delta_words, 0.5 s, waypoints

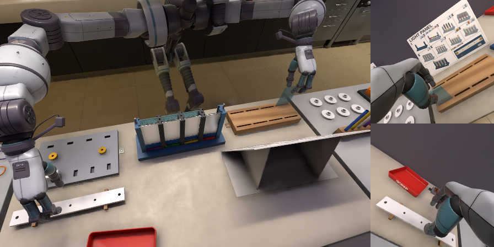R -368 568 181, 1 100 -3, 23 -3 -97, 59, tips 22 19 153, 30 98 155, 5 98 154. L 491 534 655, 1 100 -4, -23 5 97, 22, tips 21 -37 153, 30 -80 154, 6 -80 154. Camera 669, 2 78 63, 100 -2 0

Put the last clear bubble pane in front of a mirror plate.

R away 1 ccw 1 open 1t500500500 L left 1 down 4 away 1 tipaway 0t500500500i500501500m500500500
